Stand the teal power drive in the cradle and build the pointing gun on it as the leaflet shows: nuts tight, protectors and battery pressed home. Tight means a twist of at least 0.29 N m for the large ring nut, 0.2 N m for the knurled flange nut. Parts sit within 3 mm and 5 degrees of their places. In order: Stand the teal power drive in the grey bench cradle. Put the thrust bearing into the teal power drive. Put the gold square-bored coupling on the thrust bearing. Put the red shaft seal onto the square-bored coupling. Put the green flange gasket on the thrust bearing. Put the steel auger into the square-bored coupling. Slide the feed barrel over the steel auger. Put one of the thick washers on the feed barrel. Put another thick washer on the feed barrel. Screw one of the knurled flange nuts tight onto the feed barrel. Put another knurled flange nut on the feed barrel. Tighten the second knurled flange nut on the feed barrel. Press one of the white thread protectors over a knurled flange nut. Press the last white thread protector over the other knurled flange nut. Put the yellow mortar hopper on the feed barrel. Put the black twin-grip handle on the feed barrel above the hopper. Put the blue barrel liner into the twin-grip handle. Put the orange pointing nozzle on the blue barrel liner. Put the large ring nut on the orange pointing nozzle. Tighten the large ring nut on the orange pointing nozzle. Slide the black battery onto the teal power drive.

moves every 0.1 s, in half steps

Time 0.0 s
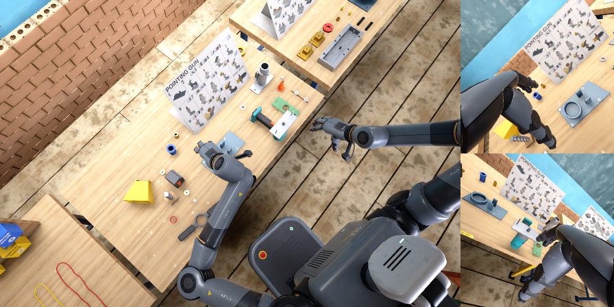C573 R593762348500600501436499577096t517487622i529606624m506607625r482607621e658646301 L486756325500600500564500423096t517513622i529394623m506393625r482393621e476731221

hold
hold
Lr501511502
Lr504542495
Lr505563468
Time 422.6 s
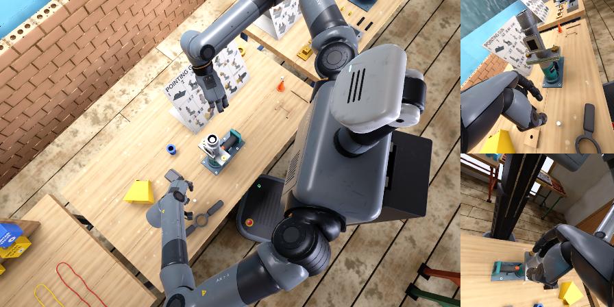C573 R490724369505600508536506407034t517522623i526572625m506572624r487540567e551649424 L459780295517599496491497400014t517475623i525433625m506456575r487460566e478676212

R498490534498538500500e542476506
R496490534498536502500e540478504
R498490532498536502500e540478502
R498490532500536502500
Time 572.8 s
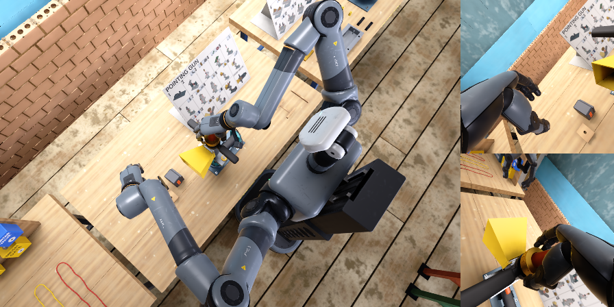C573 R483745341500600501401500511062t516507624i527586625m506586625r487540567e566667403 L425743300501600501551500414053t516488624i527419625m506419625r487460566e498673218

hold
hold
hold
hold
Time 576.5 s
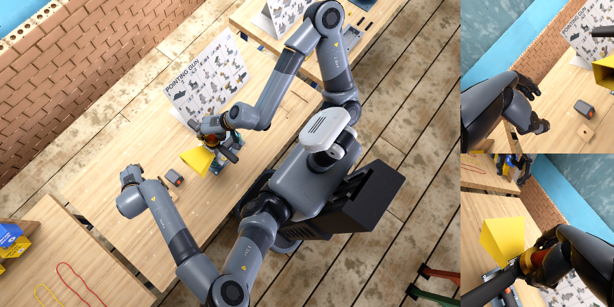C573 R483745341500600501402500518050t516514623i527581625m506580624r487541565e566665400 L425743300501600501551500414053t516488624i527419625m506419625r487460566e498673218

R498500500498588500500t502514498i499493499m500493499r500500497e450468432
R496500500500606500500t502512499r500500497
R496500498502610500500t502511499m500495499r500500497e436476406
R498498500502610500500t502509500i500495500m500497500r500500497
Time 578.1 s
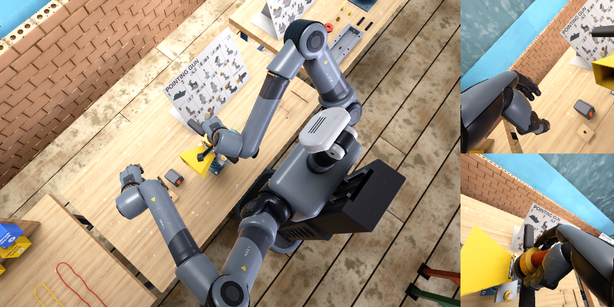C573 R483745341500600501449499586062t516508624i527586625m506586624r487540563e552659381 L426743300501600501551500414053t516488624i527419625m506419625r487460566e498673218

R502500500498392500500t501502500i500497500m500497500r500500504
R502500498498390502500t501504500i499495500m500495500e566528590
R502500500498398502500i499495500m500495500r500500501
R502500502500440502500t500504500i500496500m500496500
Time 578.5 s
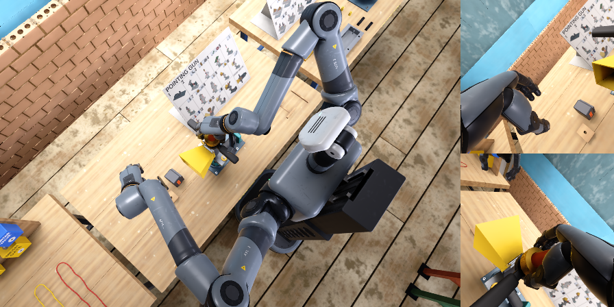C573 R483746341500600501403500523055t517510624i527582625m506582625r487540567e565664400 L425743300501600501551500414053t516488624i527419625m506419625r487460566e498673218

R500500502t500504500
R498500498498500500500t500502500r500500499
R500500498498512498500t501506500i500496500m500497500r500500497
R500500500500550500500t501512499i500494500m500495499e474480462
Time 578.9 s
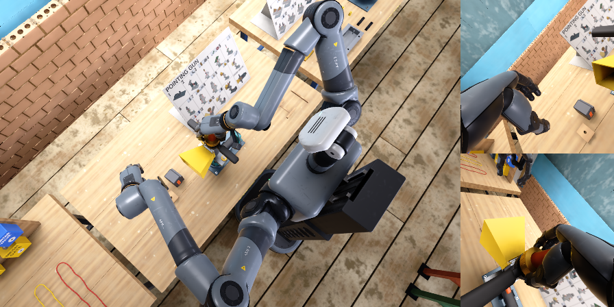C573 R483746341500600501402500518052t516512624i527580625m506580625r487540566e566665401 L425743300501600501551500414053t516488624i527419625m506419625r487460566e498673218

R500500500500588500500r500500497
R498500498500606500500t501514498i499492499m500493498r500500497e438468412
R498500500502608500500t501512499m500494499r500500497
R498500500502610500500t502510499i499494499m500495499r500500497e438488410
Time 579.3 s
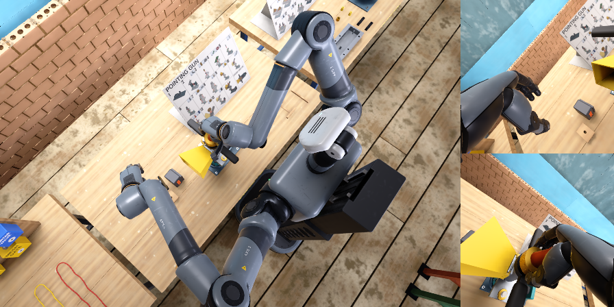C573 R483746341500600500439500579049t515513624i526579625m506579624r487540562e554659385 L425743300501600501551500414053t516488624i527419625m506419625r487460566e498673218

R498500502502610500500t503508500i500495500m500496500r500500497
R498500502502608500500t503506500i500497500m500497500
R500500500500602498500t502504500i500498500m500498500r500501499e456516442
R500500500500562498500t500502500i500499500m500500499r500500501
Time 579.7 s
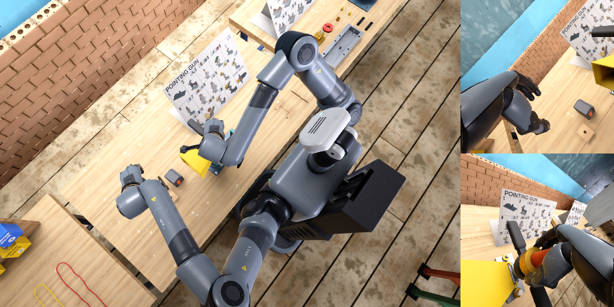C573 R483746341500600500514500599050t516512624i526579625m506578625r487540559e543661369 L426743300501600501551500414053t516488624i527419625m506419625r487460566e498673218

Rt499500500i500501500m500501500
R500500502500500500500t500499500i500501500m500501500
R500498502500488500500t500499500i500502500m500502500
R500500500500452500500t500498500i500503500m500503500
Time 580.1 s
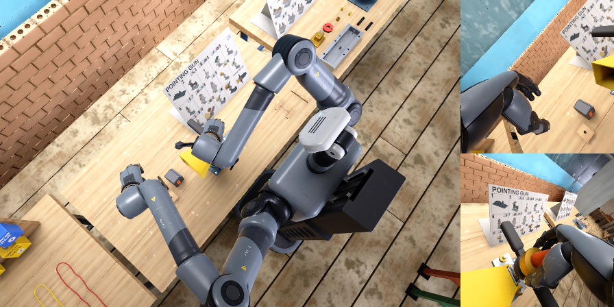C573 R483745341500600501519499598054t515510624i527581625m506580625r487540560e542661369 L425743300501600501551500414053t516488624i527419625m506419625r487460566e498673218

R498500500500414500500t500496500i501505500m500506500r500500501
R500500500500396502500t501497500r500500504e550484562
R504498500500390502500r500500505
R504500500500390500500r500500504
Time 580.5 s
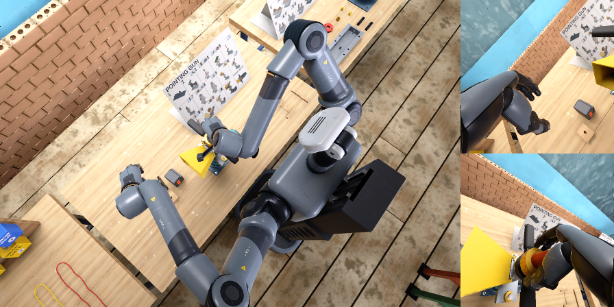C573 R483746341500600501449499586062t516507624i527585625m506586625r487540564e552659381 L425743300501600501551500414053t516488624i527419625m506419625r487460566e498673218

R502500500498392500500t501500500r500500503e564518590
R500500498498390500500
R502500500498398500500e560536580
R502500502498438502500
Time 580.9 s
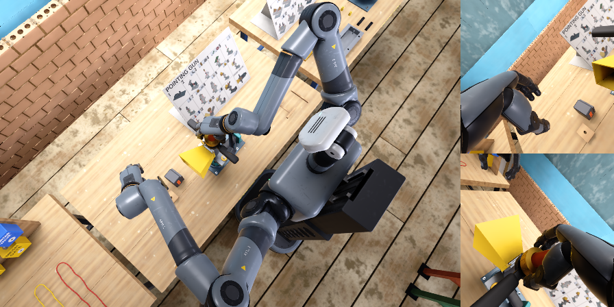C573 R483746341501600501403501523062t517507624i527585625m506586625r487540566e564665400 L425743300501600501551500414053t516488624i527419625m506419625r487460566e498673218

R500500502500478502500
R500500498500496500500
hold
hold
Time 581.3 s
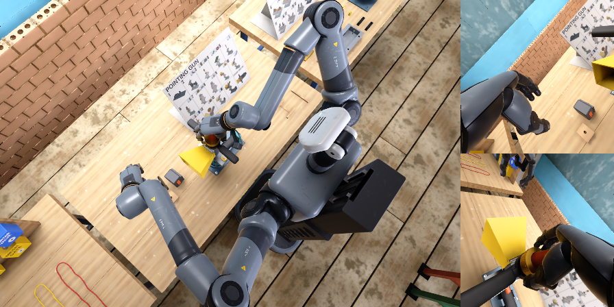C573 R483746341500600501401500513062t517507624i527585625m506586625r487540566e566666402 L425743300501600501551500414053t516488624i527419625m506419625r487460566e498673218

R500500502498506500500t500502500i500497500m500497500
R500500500500510500500t500504500i500495500m500495500
R498500498500508500500m500495500
R498500498500512500500t500504500i500496500m500496500
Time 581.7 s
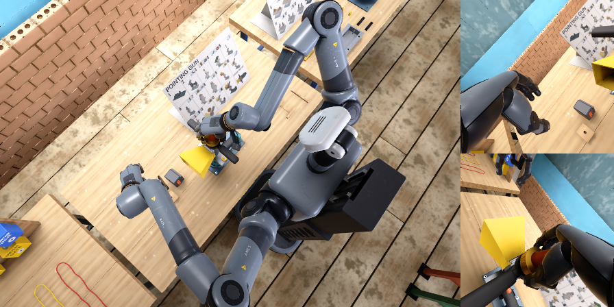C573 R483746341500600501402500518055t517510624i527581625m506582625r487540566e565666401 L425743300501600501551500414053t516488624i527419625m506419625r487460566e498673218

R500500500500548500500t500504500e474480464
R500500502500588500500t500502500i500499500m500499500
R498500500500604500500t501506499i500497499m500497499r500500498e440468412
R498500498502608500500t501511499i500494499m500495499r500500497
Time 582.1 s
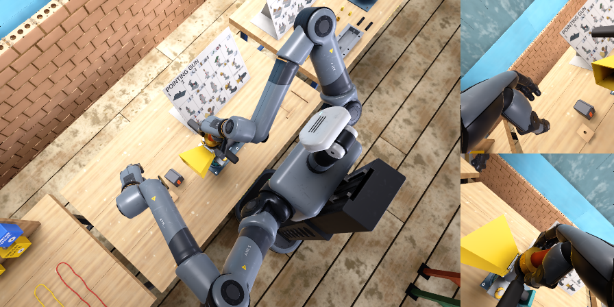C573 R483746341500600500425500567052t516511624i527580625m506580624r487540566e557660389 L426743300501600501551500414053t516488624i527419625m506419625r487460566e498673218

R498498500502610500500t501512499m500495499
R500498500502610500500t502514499i499493500m500493499r500500497e444502420
R500498502502608500500r500500497
R500498500502600498500t502510500i500495500m500495500r500500498e460510434
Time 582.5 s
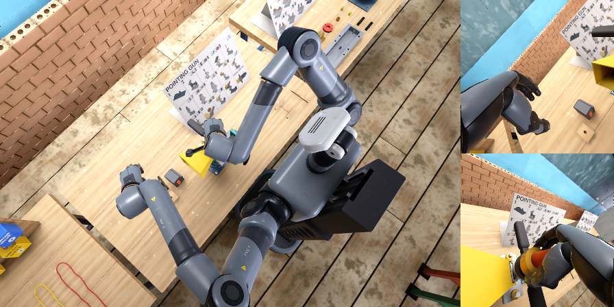C573 R483746341499600500498500600050t516512624i526578625m506578624r487540562e545661372 L425743300501600501551500414053t516488624i527419625m506419625r487460566e498673218

R500498500500562498500t500503500i500499500m500499500r500500501
R500498500500520500500t500499500i500501500m500501500r500500502
R500500500500500500500i500501499m500501499
R500500500500488500500t500498500i500502500m500502500
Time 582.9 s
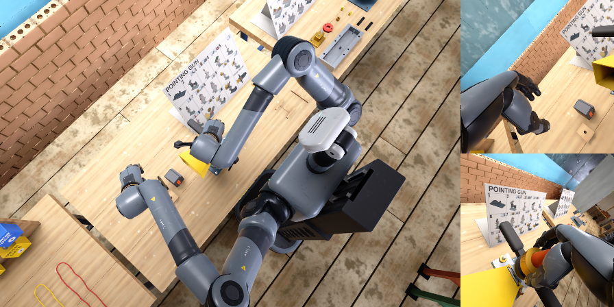C573 R483746341500600501525499597053t515511624i527580625m506580625r487540563e542661367 L425743300501600501551500414053t516488624i527419625m506419625r487460566e498673218

R500500500500452500500t500498500i500503500m500503500e522486516
R500500500500414500500t500496500i500505500m500505500r500500501
R502498500500396500500t501497500r500500502
R502498500500392500500t501499500m500503500r500500503e556490572
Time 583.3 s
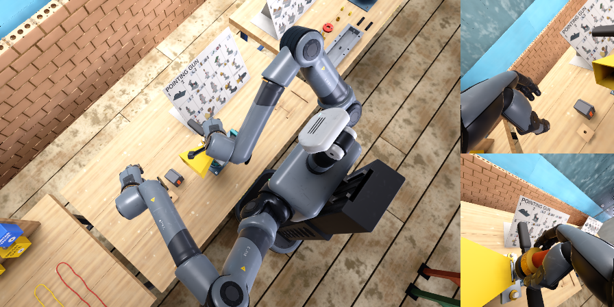C573 R483746341500600501470499595061t516507624i527584624m506585624r487540564e549658375 L425743300501600501551500414053t516488624i527419625m506419625r487460566e498673218

R502500500498390500500t501500500
R500500500498390500500t501503500i500496500m500497500e562514590
R500500500498392502500t501505500i499494500m500495500
R502500500498400502500m500495500
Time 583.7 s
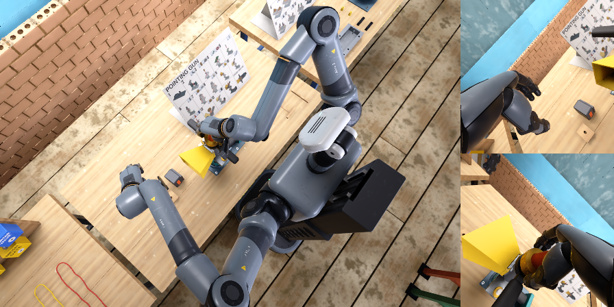C573 R483746341500600501409500542056t517510624i527582624m506583625r487540566e561661394 L425743300501600501551500414053t516488624i527419625m506419625r487460566e498673218

R502502502500440502500t500504500m500496500e536524546
Rm500499500
R500500498498502500500t500508499i500496500m500498499r500500498
R500500498498512498500t501512499i500494500m500496499r500500497
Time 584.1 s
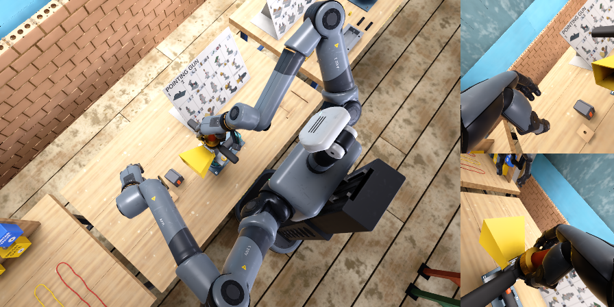C573 R483746341500600501402499518052t516512624i527580624m506580624r487540566e566664399 L425743300501600501551500414053t516488624i527419625m506419625r487460566e498673218

R498500500500548498500t502512499i499493500m500495499
R498500500500588500500t503513499i499491499m500493499r500500497e448468430
R498500500500606500500i499492499r500500497
R498500498502610500500t501511499i499493499m500496499e438478408
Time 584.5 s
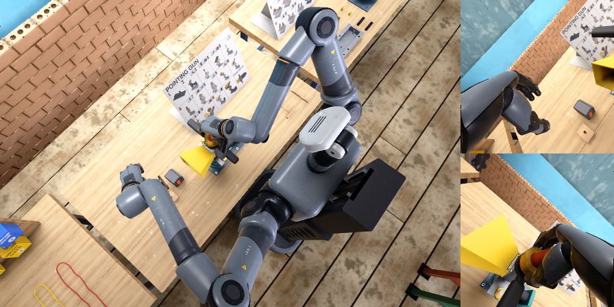C573 R483746341500600500426500567049t517513624i526579625m506578624r487540562e557659387 L426743300501600501551500414053t516488624i527419625m506419625r487460566e498673218

R498500500502608500500t501509500i500495500m500497500r500500497
R498500500502608500500t502507500i500496500m500498500
R500500500500610500500t503506500r500501498e448512428
R500500500500602498500t502504500i500498500m500499500
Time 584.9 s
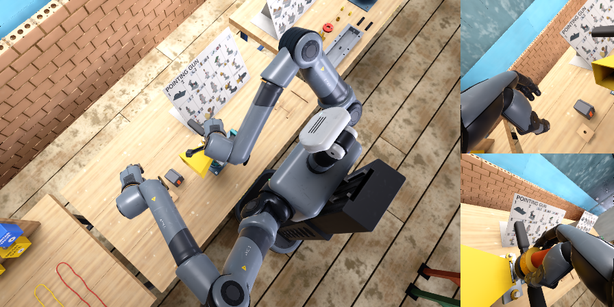C573 R483746341499600500498500600050t516512624i526579625m506579625r487540559e545659370 L426743300501600501551500414053t516488624i527419625m506419625r487460566e498673218

R500500500500562498500t500502500i500499500r500500501
R498500500500518500500t499500500i500500499m500501500
R500500500500498500500t500498500i500501500
R500500500500488500500t500498500i500502500m500502500
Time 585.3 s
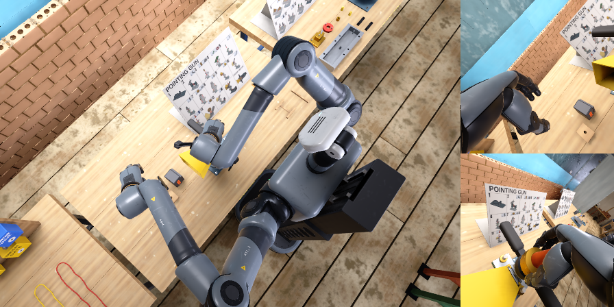C573 R483746341500600501524499597053t515511624i527580624m506580625r487540560e542661367 L425743300501600501551500414053t516488624i527419625m506419625r487460566e498673218

R500500500500452500500t500497500i500502500m500502500
R498500500500414500500t500496500i500505500m500505500r500500501
R502500500500396500500t501497500r500500504e550482558
R504500500500392500500t501499500m500503500r500500505
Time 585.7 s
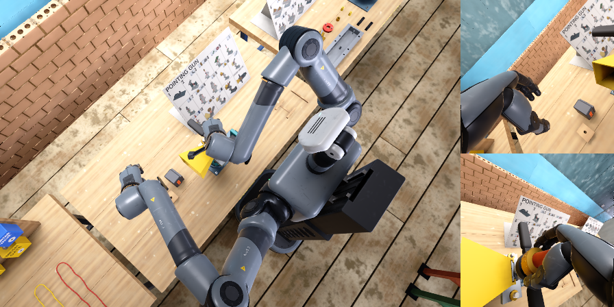C573 R483746341500600501470499595061t516507624i527585625m506585625r487540561e549658375 L425743300501600501551500414053t516488624i527419625m506419625r487460566e498673218

R502498500500392500500r500500505
R500500500498392500500t501502500i500497500m500497500e562514590
R500502500498392500500t501504500i500495500m500495500r500500502
R502500500498398500500m500495500e560534582
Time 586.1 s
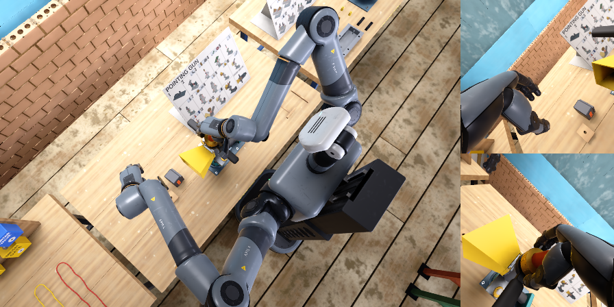C573 R483746341501600501409500543058t517509624i527583625m506583625r487540566e561661394 L425743300501600501551500414053t516488624i527419625m506419625r487460566e498673218

R502500502498440502500t500504500i500496500m500496500
Rt500504500m500498500
R500500500500502500500m500498500
R500500498500512500500t500508499i500496499m500496499r500500497
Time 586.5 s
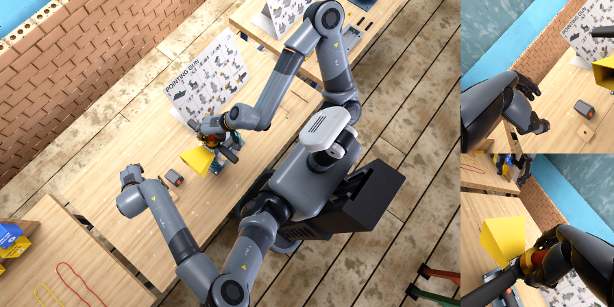C573 R483746341500600501402500518052t517512624i527581625m506580625r487540567e566664400 L425743300501600501551500414053t516488624i527419625m506419625r487460566e498673218

R500500500498548500500t501512499i500494500m500494499
R498500502498588500500r500500497e450470430
R498500500500606500500t502513499i499492500m500492499r500500497
R498500498502608498500t502511499i499493499m500494499r500500497e438478406
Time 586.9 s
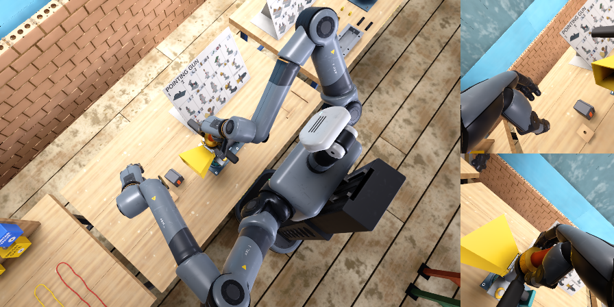C573 R483746341500600500426500567050t516513624i526579625m506579625r487540563e557659388 L426743300501600501551500414053t516488624i527419625m506419625r487460566e498673218

R498500500502610498500t502509499i500495499m500495499r500500497
R498500500502610500500t502506499i500496499m500496499r500500497
R498500500502608500500t502505500i500498500m500497500r500501498
R500500500500600500500t501504500m500498500e456518442
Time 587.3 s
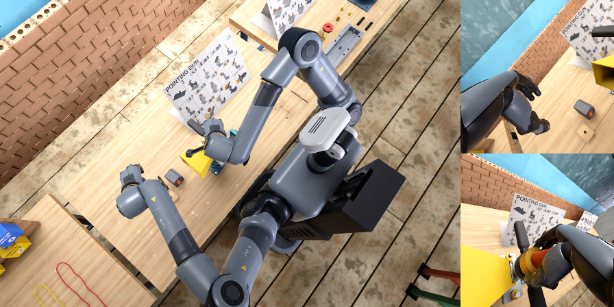C573 R483746341499600501498499600050t516512623i526579625m506578625r487541559e545660371 L426743300501600501551500414053t516488624i527419625m506419625r487460566e498673218

R500500500500562500500t500502500i500499500m500499500r500500501
Rt501500500i500501500m500501500
R498500500500500498500t500499500
R500500500500488500500t501498500i500502500m500502500
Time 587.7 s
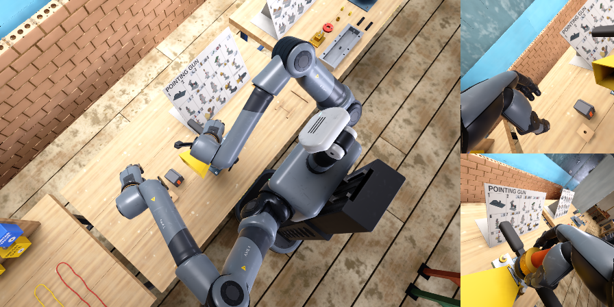C573 R483746341500600501525499597053t516511623i527580625m506580625r487541560e542661366 L425743300501600501551500414053t516488624i527419625m506419625r487460566e498673218

R498500500500452500500t500498500i500502500m500502500
R498498500500412500500t500495500i500505500m500506500r500500501
R502500500498394500500t500497500m500506500r500499504e550482562
R504500500498392500500t501499500m500504500r500499505
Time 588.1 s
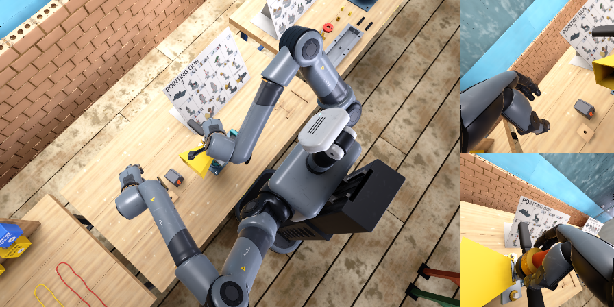C573 R483746341500600501470499595062t516507624i527584625m506585625r487540562e549659375 L425743300501600501551500414053t516488624i527419625m506419625r487460566e498673218

R502500500500392500500r500500504
R500500500500392500500r500500503e562516588
R500502500498392500500
R502500500498398500500r500500501e562534584
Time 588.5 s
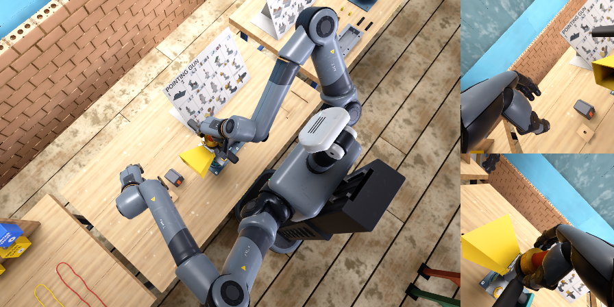C573 R483746341501600501410500543062t517507623i527585625m506586625r487540566e561662394 L425743300501600501551500414053t516488624i527419625m506419625r487460566e498673218

R504500502498436502500
R502500502498478502500
hold
hold
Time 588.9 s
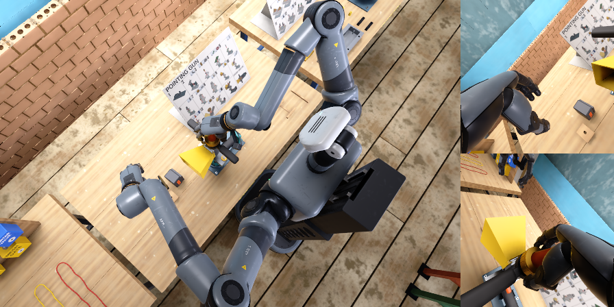C573 R483746341500600501401500515062t517507624i527585625m506586625r487540567e566665400 L426743300501600501551500414053t516488624i527419625m506419625r487460566e498673218

hold
hold
R500498502500502500500t500505500i500495500m500495500
R500498502500504500500
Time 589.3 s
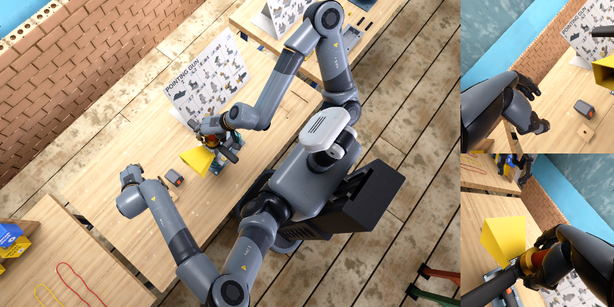C573 R483746341500600501401500516060t517508624i527584625m506585625r487540567e566665400 L426743300501600501551500414053t516488624i527419625m506419625r487460566e498673218

R500500500500504500500t500505500i500495500m500495500
R500500500500512500500t500502500i500499500m500499500
R500500500500548500500t500506500i500498500m500498499r500500499e472478462
R498500500500586500500t501511500i500496500m500496499r500500497
